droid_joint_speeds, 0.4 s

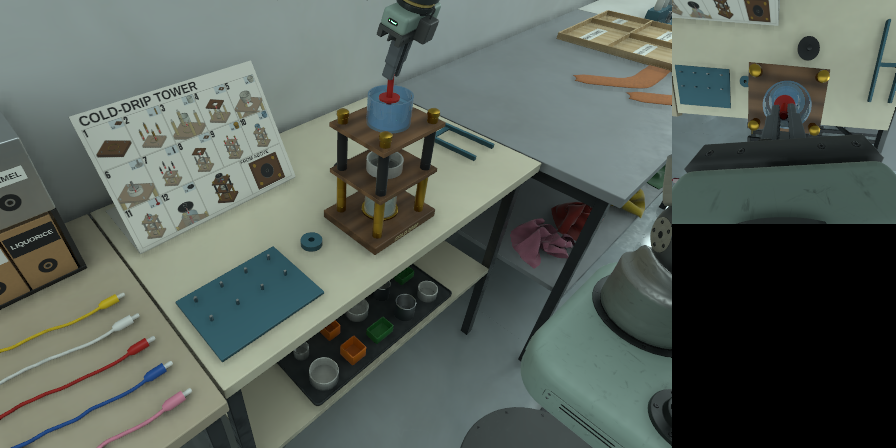R joints 50 39 88 93 133 -73 -148, 569 69 356, 26 4 -97, 18 -98 0, 11. Torso joints 520. Base. Camera 28 672 690, 57 -49 -66, -65 -76 1

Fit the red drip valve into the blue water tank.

[0.00, 0.08, -0.10, 0.22, -0.13, 0.22, 0.11, 1.00, 0.000, 0.000, 0.000, 0.000]
